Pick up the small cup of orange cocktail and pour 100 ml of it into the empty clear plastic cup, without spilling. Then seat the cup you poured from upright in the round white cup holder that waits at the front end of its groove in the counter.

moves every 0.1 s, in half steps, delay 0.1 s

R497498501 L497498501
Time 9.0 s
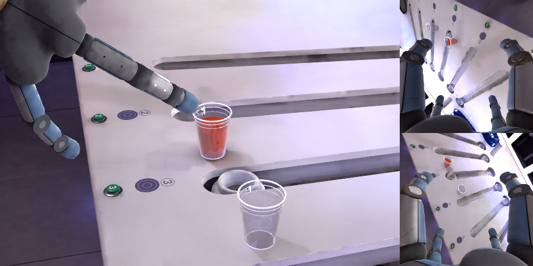C531 R476574416548564560572510431195t500390679i609500679m500609679r391500679e380605339 L450594618538579452410543499195t500610679i610500679m500390679r390500679e340602647

R498502511499502502500t500506500i494500500m500494500r506500500
R500510529499506504500t500512500i489500500m500489500r511500500
R503520553500510507500t500511500i489500500m500489500r511500500
R505528571499514509500t500508500i489500500m500489500r511500500
R506534584499518512500t500506500i489500500m500489500r511500500e540492522
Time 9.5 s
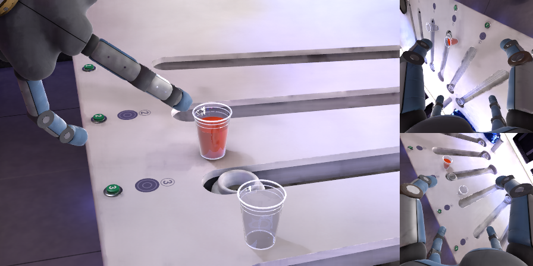C531 R477578424549567557567513427176t500402679i598500679m500598679r402500679e382605341 L450594618538579452410543499195t500610679i610500679m500390679r390500679e340602647

R507534587498520513500t500505500i489500500m500489500r511500500e547486524
R508536589498520513500t500506500i489500500m500489500r511500500e556490535
R508540592500518514500t500507500i489500500m500489500r511500500e560490543
R508542597500518514500t500508500i489500500m500489500r511500500e563488547
R506542598498520513500t500508500i490500500m500490500r510500500e567488555
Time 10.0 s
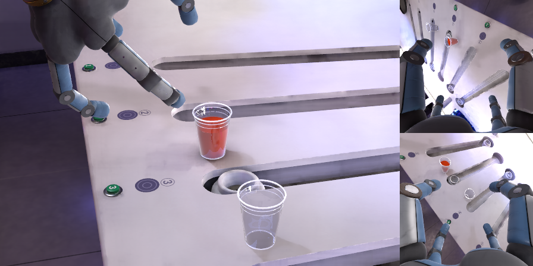C531 R481589448548574547550521416149t500412679i581500679m500581679r419500679e396602349 L450594618538579452410543499195t500610679i610500679m500390679r390500679e340602647

R508542599499520512500t500508500i496500500m500496500r504500500e569490563
R511544599499520512500t500509500i496500500m500496500r504500500e567492569
R510546596498518513500t500509500e567490576
R510544593498518513500t500505500i486500499m500486499r513500499e563494578
R509542590498520513500t500499500i499500500m500499500r501500500e558496582
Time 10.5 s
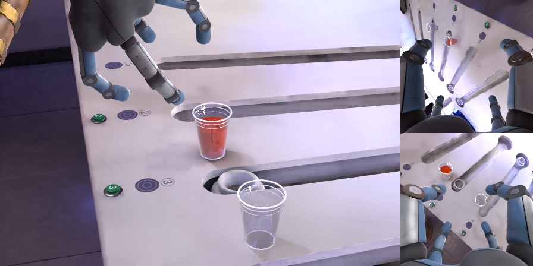C531 R484602475546581537530525408127t500426679i573500679m500573679r427500679e414599366 L450594618538579452410543498195t500610679i610500679m500390679r390500679e340602647

R505544593500520514500t500500499i500500499m500500499r500500499e553498586
R507546594501520513500t500502500i506500500m500506500r495500500e548500590
R513548593499518512500e545500595
R515546589498518513500e539500596
R511548587498520513500e533502594
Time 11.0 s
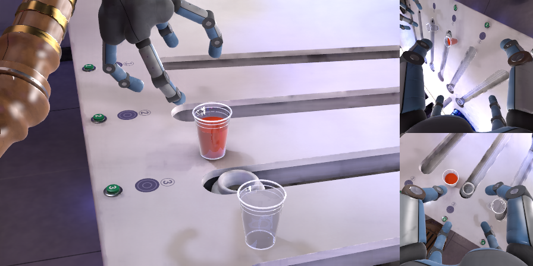C531 R487615501540587528509526404124t500428679i572500679m500572679r429500679e428598389 L450594618538579452410543498195t500610679i610500679m500390679r390500679e340602647

R513548585499520512500e526508597 L498498496
R515550585501518513500e522506597
R520554578501518513500e516504590
R522556568501518510500e505522593
R518552548499514509500e494540580
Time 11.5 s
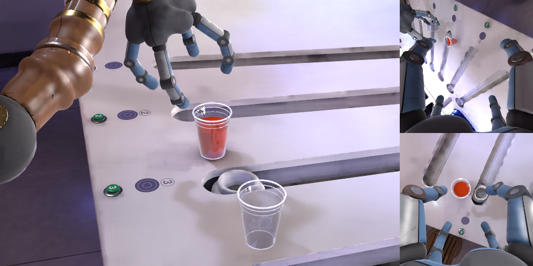C531 R492630524533592520487525404124t500428679i572500679m500572679r428500679e435599415 L450595618538579452410543498195t500610679i610500679m500390679r390500679e340602647

R513546528500510507500e491536557
R511530509501506503500e492524530
R503510499
hold
hold
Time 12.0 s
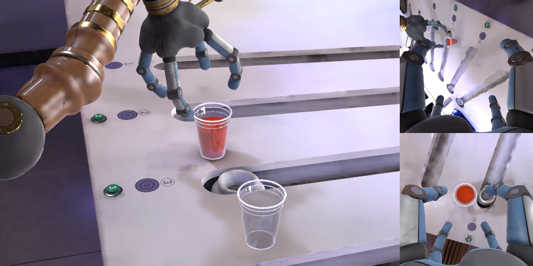C531 R495639530529594517479524405124t500428679i572500679m500572679r428500679e434606428 L450594618538579452410543498195t500610679i610500679m500390679r390500679e340602647

hold
hold
hold
R499496494
hold
hold
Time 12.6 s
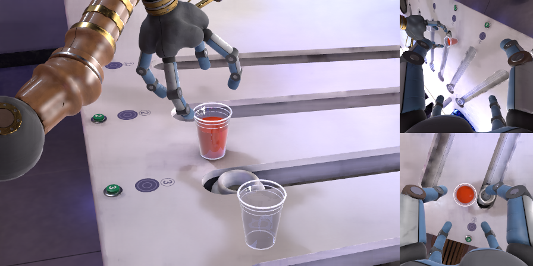C531 R495639530530594517479524405124t500428679i572500679m500572679r428500679e434606428 L450595618538579452410543498195t500610679i610500679m500390679r390500679e340602647

hold
R502510501t500503500i497500500m500497500r503500500
R508522506t500505500i495500500m500495500r505500500
R513536509m500495500
R519544511t500505500i495500500m500495500r505500500
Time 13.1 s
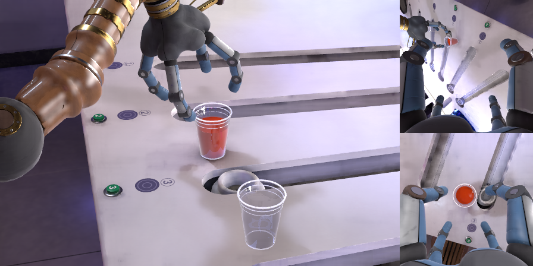C531 R496641531529594517479524405120t500431679i570500679m500570679r430500679e434607428 L450594618538579452410543498195t500610679i610500679m500390679r390500679e340602647

R518550509t500505500i495500500m500495500r505500500e494514516
R516550508503500499500t500501500i498500500m500498500r501500500
R516546506t500505499i493500499m500493499r507500499e488528521
R514542507t500501500i498500500m500498500r502500500e484534528
R510534507t500505499i495500499m500495499r506500499
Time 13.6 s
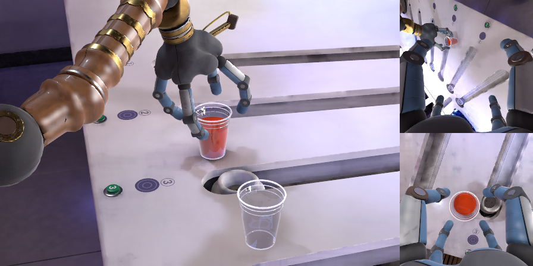C531 R502654534529594518479524405108t500436679i564500679m500564679r436500679e431612432 L450594618538579452410543498195t500610679i610500679m500390679r390500679e340602647

R504524505t500499500i501500500m500501500r499500500
R502510501
Ri502500501m500502501
hold
hold
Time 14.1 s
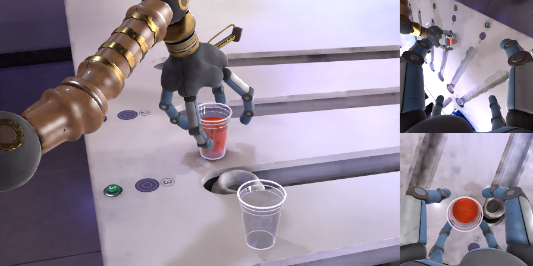C531 R504660536529594518479524405106t500437679i563500679m500563679r438500678e430616435 L450594618538579452410543498195t500610679i610500679m500390679r390500679e340602647

Rt500503500i497500500m500497500r502500501
Rt500508500i492500500m500492500r508500501
Rt500512500i488500500m500488500r512500500
Rt500512500i488500500m500488500r512500500
Rt500512500i488500500m500488500r513500500
Rt500512500i488500500m500488500r512500500
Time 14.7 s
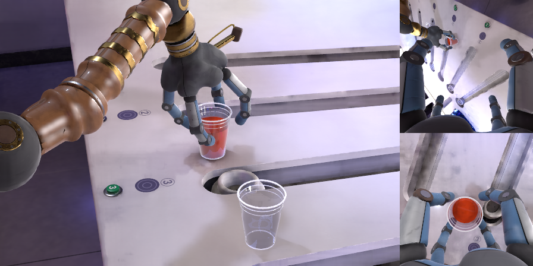C531 R504660536529594518479524405080t500451679i551500679m500551679r450500679e430616435 L450594618538579452410543498195t500610679i610500679m500390679r390500679e340602647

Rt500512500i487500500m500488500r504500500
Rt500499500i487500500r497500500
Rt500503498i496500498m500495498r506500498
Rt500508496i492500495m500489495r515500495
Rt500514495i488502493m501485493r522500493
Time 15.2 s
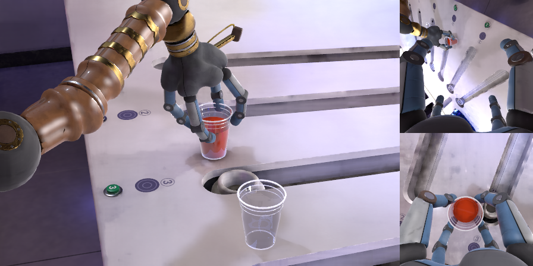C531 R504660536529594518479524405067t500457679i541499680m499543680r454500679e430615435 L450594618538579452410543498195t500610679i610500679m500390679r390500679e340602647

Ri486502494m500483494
Rm500483494r519499493
Rm499483494
hold
Rr519498493
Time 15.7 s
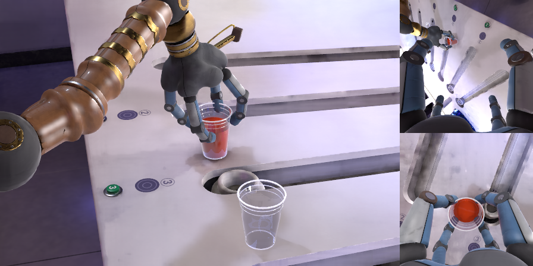C531 R504660536529594518479524405064t500459678i541500678m500543679r456501679e430616435 L450594618538579452410543498195t500610679i610500679m500390679r390500679e340602647

hold
R498496496
R498484496
R499470494
R506454484
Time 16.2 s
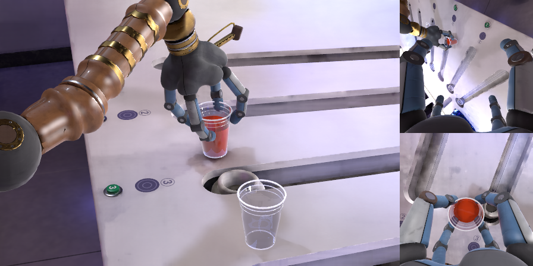C531 R504659535529594518479525405064t500459678i540500678m500543679r456501679e430615435 L450595618538579452410543498195t500610679i610500679m500390679r390500679e340602647

R513442470501500498500
R526438447503500495500i486500495m501484494r517500494e511478466
R533444426506502492500e507484447
R538454417508502488500e496500437
R541464414508502484500e489510435
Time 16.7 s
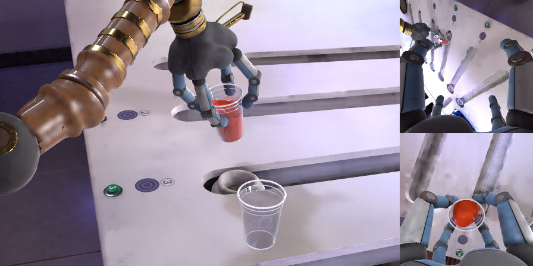C531 R510644523534592520480528406062t500460678i540499678m500542679r458500678e432611426 L450594618538579452410543498195t500610679i610500679m500390679r390500679e340602647

R545474412509502482500e484518431
R547482411511502481500e478524432
R551492409511502481500e471530435
R550502408511504481500e466532439
R548510407509504482500e465532445
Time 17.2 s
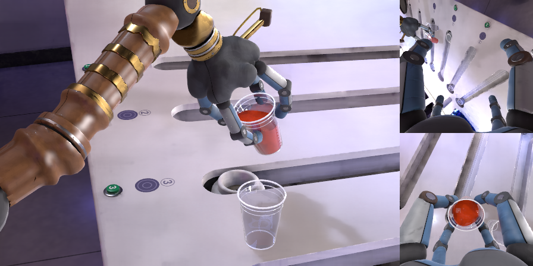C531 R524640499550582528484540410062t500460678i540499678m500542679r458500678e426617407 L450594618538579452410543498195t500610679i610500679m500390679r390500679e340602647

R542516408510502485500e465532452
R538514417507500490500e472522462
R531514432503500492500e483512474
R525510452e491504484
R516506470501502498500e498500496
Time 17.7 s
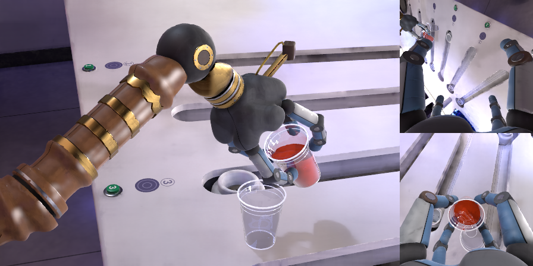C531 R536644478558575532488547412062t500460678i540499678m500542679r458501678e417624394 L450594618538579452410543498195t500610679i610500679m500390679r390500679e340602647

R508500484e502496501
hold
hold
R497498498
hold
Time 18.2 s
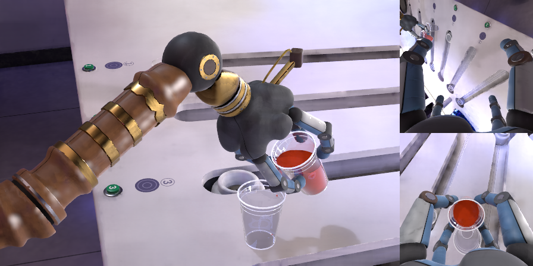C531 R538644475559575532487547413062t500460678i540499678m500542679r458501678e417624393 L450594618538579452410543498195t500610679i610500679m500390679r390500679e340602647

R497498498
hold
hold
hold
hold
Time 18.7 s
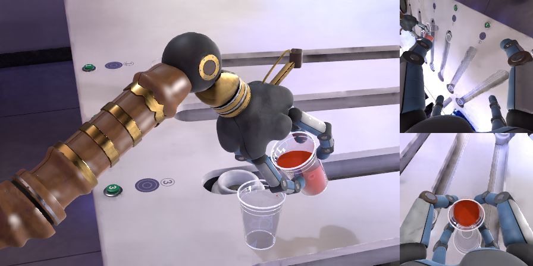C531 R538644475559575532487547413062t500460678i540499678m500542679r458501678e417624393 L450594618538579452410543498195t500610679i610500679m500390679r390500679e340602647

R497498498
hold
hold
hold
hold
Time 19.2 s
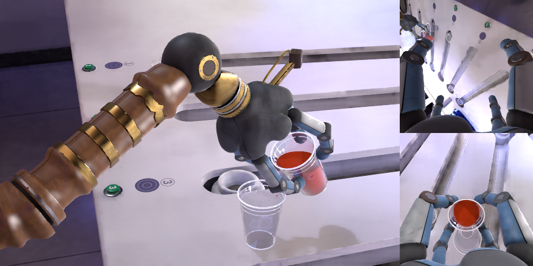C531 R537645475559575532487547413062t500460678i540499678m500542679r458501678e417624393 L450594618538579452410543498195t500610679i610500679m500390679r390500679e340602647

hold
hold
hold
hold
R493496496501500498500
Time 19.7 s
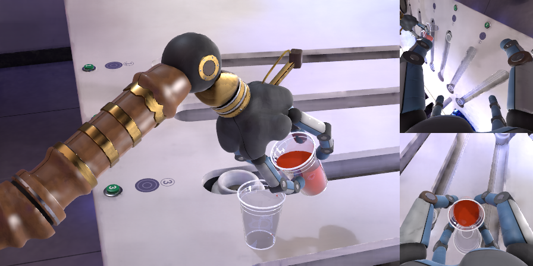C531 R537645475559575532487547413062t500460678i540499678m500542679r458501678e417624393 L450594618538579452410543498195t500610679i610500679m500390679r390500679e340602647

R489494495502500497500
R485492490502500497500
R483490489503500495500
R483490486504500493500
R483492486504500493500
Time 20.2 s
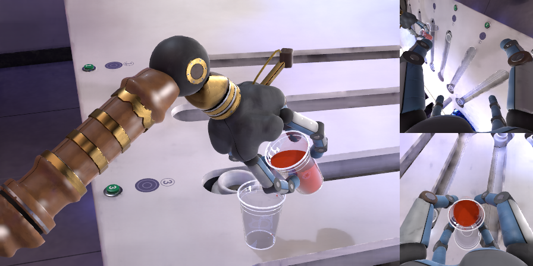C531 R535643474561572533489549414062t500460678i540499678m500542679r458501678e414627391 L450594618538579452410543498195t500610679i610500679m500390679r390500679e340602647

R483492489503500492500
R485494490503500492500
R487496491504498493500e484514492
R491498492506500492500e484514492
R492500494506500492500
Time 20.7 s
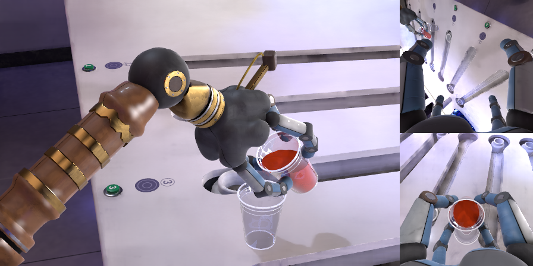C531 R531642471566567536492553415062t500460678i540499678m500542679r458501678e408633388 L450594618538579452410543498195t500610679i610500679m500390679r390500679e340602647

R492502497506500492500
R496502495504500491500
R497504498504500491500
R497502498506500492500
R497502498506500492500
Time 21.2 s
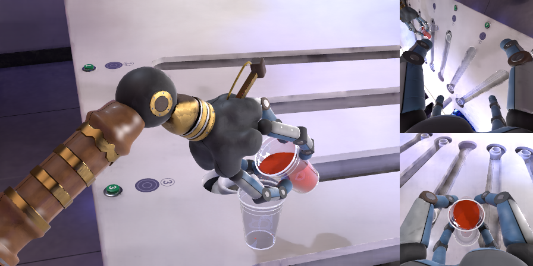C531 R531643471571559538497557418062t500460678i540499678m500542679r458501678e402638387 L450594618538579452410543498195t500610679i610500679m500390679r390500679e340602647

R497502498506500492500
R494502498506500492500
R494500498504500491500
R495496497504500491500
R495496497506500492500
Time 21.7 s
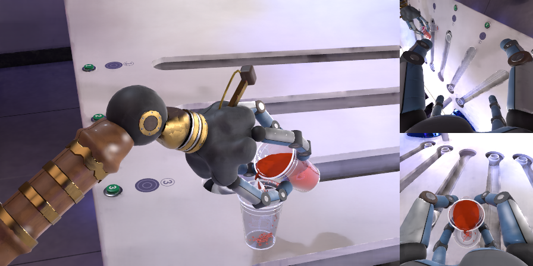C531 R530643471575552541501560420062t500460678i540499678m500542679r458501678e396644388 L450594618538579452410543498195t500610679i610500679m500390679r390500679e340602647

R495494497506500492500
R495496497504500491500
R495496497504500491500e487510501
R495496497506500492500
R495496497506500492500
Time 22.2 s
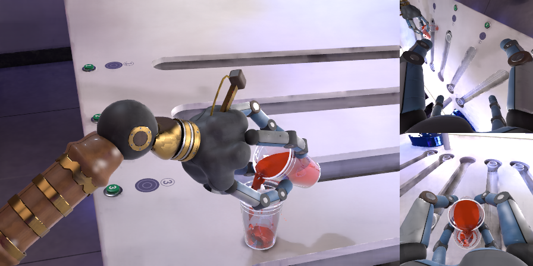C531 R530642471579544543506563423062t500460678i540499678m500542679r458501678e392648388 L450594618538579452410543498195t500610679i610500679m500390679r390500679e340602647

R496496499506500492500
R497494498506500492500
R495496497504500491500
R496496495504500491500
R496496495506500492500
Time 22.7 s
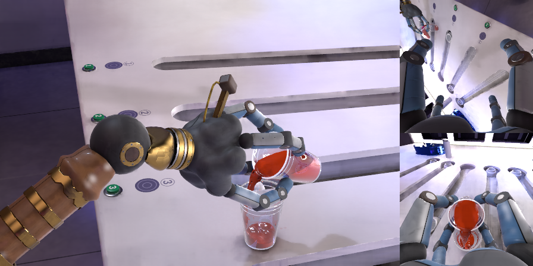C531 R529642471582536545511566426062t500460678i540499678m500542679r458501678e387652390 L450594618538579452410543498195t500610679i610500679m500390679r390500679e340602647

R498498496504500493500
R497498498503500495500
R497498498502500497500
hold
R498498499
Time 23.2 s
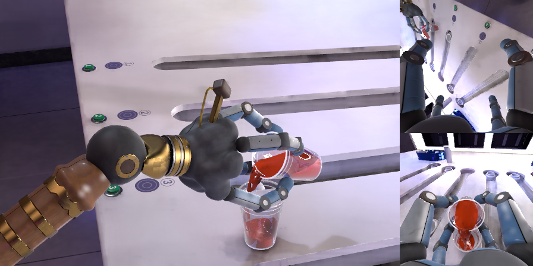C531 R529641470583531546514567428062t500460678i540499678m500542679r458501678e384655391 L450594618538579452410543498195t500610679i610500679m500390679r390500679e340602647

hold
hold
hold
hold
hold
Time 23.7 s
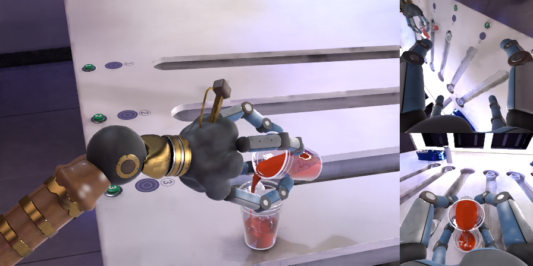C531 R529641470583531546514567428062t500460678i540499678m500542679r458501678e384655391 L450594618538579452410543498195t500610679i610500679m500390679r390500679e340602647

hold
hold
hold
hold
hold
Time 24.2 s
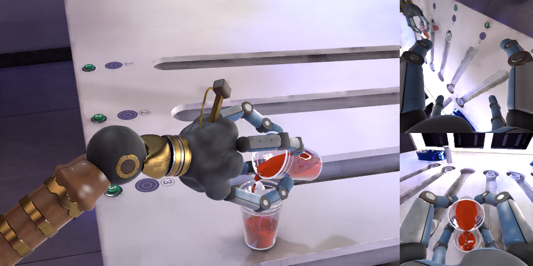C531 R529641470583531546514567428062t500460678i540499678m500542679r458501678e384655391 L450594618538579452410543498195t500610679i610500679m500390679r390500679e340602647

hold
hold
hold
hold
hold
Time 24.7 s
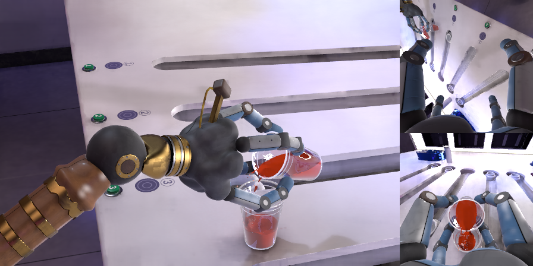C531 R529641470583531546514567428062t500460678i540499678m500542679r458501678e384655391 L450594618538579452410543498195t500610679i610500679m500390679r390500679e340602647

hold
hold
hold
hold
hold
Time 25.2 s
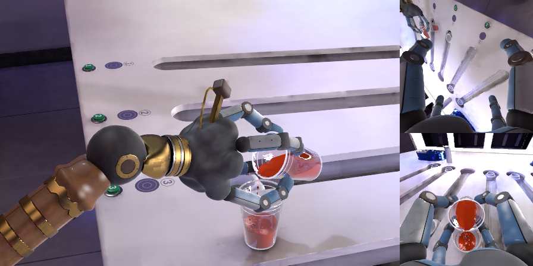C531 R529641470583531546514567428062t500460678i540499678m500542679r458501678e384655391 L450594618538579452410543498195t500610679i610500679m500390679r390500679e340602647

hold
hold
hold
hold
hold
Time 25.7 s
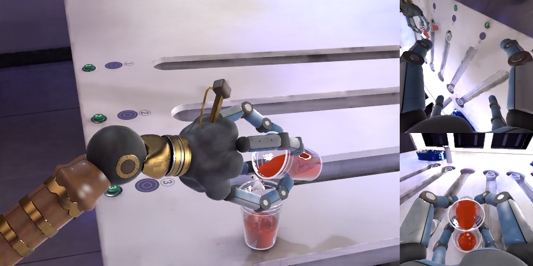C531 R529641470583531546514567428062t500460678i540499678m500542679r458501678e384655391 L450594618538579452410543498195t500610679i610500679m500390679r390500679e340602647

hold
hold
hold
hold
hold
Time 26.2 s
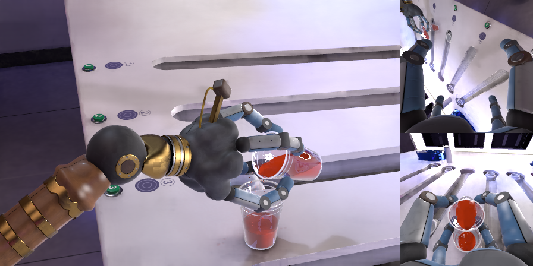C531 R529641470583531546514567428062t500460678i540499678m500542679r458501678e384655391 L450594618538579452410543498195t500610679i610500679m500390679r390500679e340602647

hold
hold
hold
hold
hold
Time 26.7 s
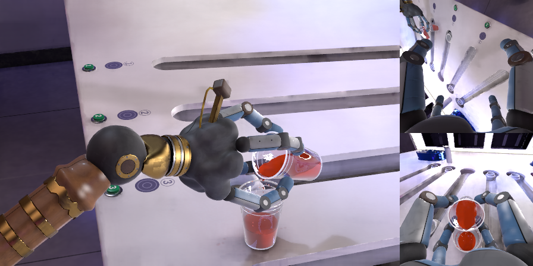C531 R529641470583531546514567428062t500460678i540499678m500542679r458501678e384655391 L450594618538579452410543498195t500610679i610500679m500390679r390500679e340602647

hold
hold
hold
hold
hold
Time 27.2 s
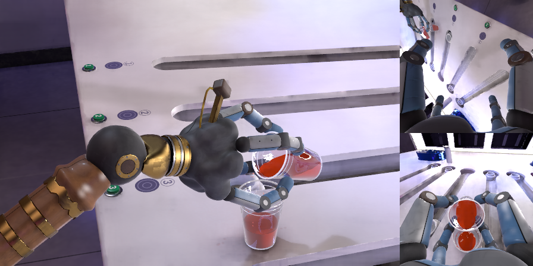C531 R529641470583531546514567428062t500460678i540499678m500542679r458501678e384655391 L450594618538579452410543498195t500610679i610500679m500390679r390500679e340602647

hold
hold
hold
hold
hold
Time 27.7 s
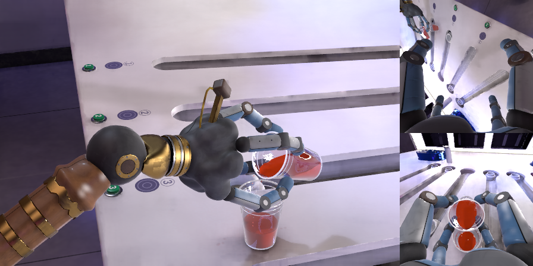C531 R529641470583531546514567428062t500460678i540499678m500542679r458501678e384655391 L450594618538579452410543498195t500610679i610500679m500390679r390500679e340602647

hold
hold
hold
hold
hold
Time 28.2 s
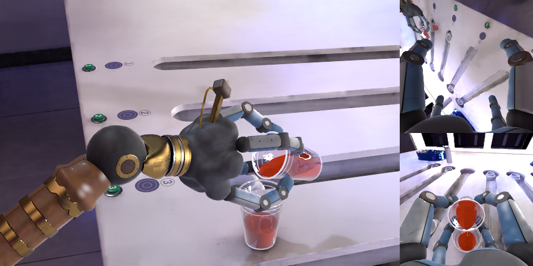C531 R529641470583531546514567428062t500460678i540499678m500542679r458501678e384655391 L450594618538579452410543498195t500610679i610500679m500390679r390500679e340602647

hold
hold
R497498498499500497500
R497496498501502496500
R497496498501502496500
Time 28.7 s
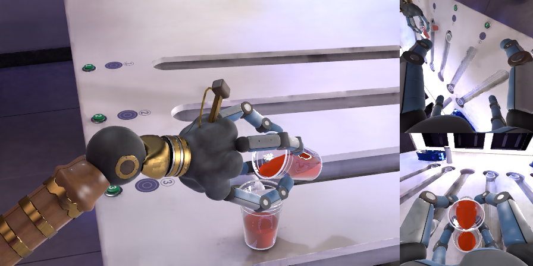C531 R529641470584530545515567427062t500460678i540499678m500542679r458501678e383655391 L450594618538579452410543498195t500610679i610500679m500390679r390500679e340602647

R497498498502500497500
hold
R498498496501500498500
hold
hold
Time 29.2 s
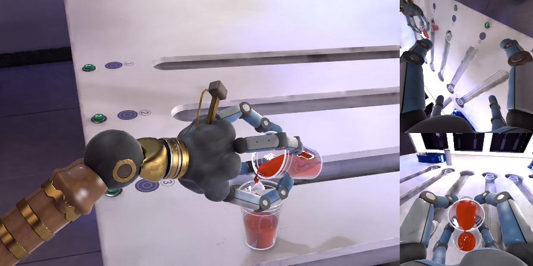C531 R529641470585528545516568428062t500460678i540499678m500542679r458501678e382656392 L450594618538579452410543498195t500610679i610500679m500390679r390500679e340602647

hold
hold
R499500497498500503500e517486492
R501500498494500508500
R504500501493500514500
